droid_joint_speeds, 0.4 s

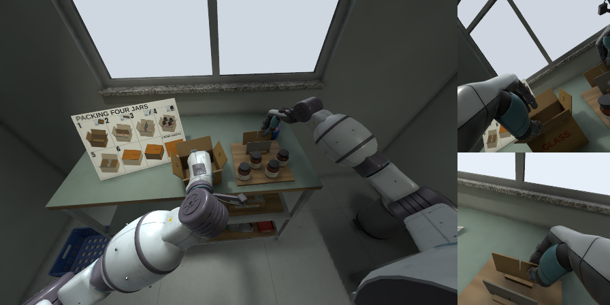R joints 45 51 -22 96 -123 60 -145, 766 -365 960, 6 40 -91, 99 -14 1, 0, tips 21 45 153, 29 63 155, 5 64 154. L joints 46 25 -64 137 -29 -98 60, 546 -20 1030, 56 2 -83, -83 -3 -56, 30, tips 22 -33 153, 30 -83 154, 6 -83 154. Torso joints 522. Base. Head -14 46. Camera 163 -20 1497, 67 -17 -72, -25 -97 0

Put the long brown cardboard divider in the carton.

[0.29, 0.05, 0.05, 0.22, 0.11, 0.42, 0.17, 1.00, 0.000, 0.000, 0.000, 0.000, 0.000, 0.000, 0.000, 0.000, 0.000, 0.00, 0.00, 0.00, 0.00, 0.00, 0.00, 0.00, 0.75, 0.000, 0.000, 0.000, 0.000, 0.000, 0.000, 0.000, 0.000, 0.000, -0.001, 0.000, 0.000, 0.000, 0.00, 0.00]
